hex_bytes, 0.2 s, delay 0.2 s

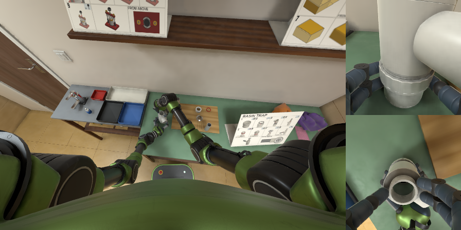R -86 827 444, 1 100 0, 93 -1 -38, 40, tips 0 -29 145, 12 27 146, -12 30 147. L -89 937 439, 23 24 94, 97 0 -23, 53, tips 0 37 145, 12 -36 146, -12 -32 146. Base. Camera 1764, 0 89 46, 100 0 0

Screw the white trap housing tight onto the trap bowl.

8057FB8037F48082D0A8A80080080080080C800800800800800800800800800800B18800800800800800800800800800800800800
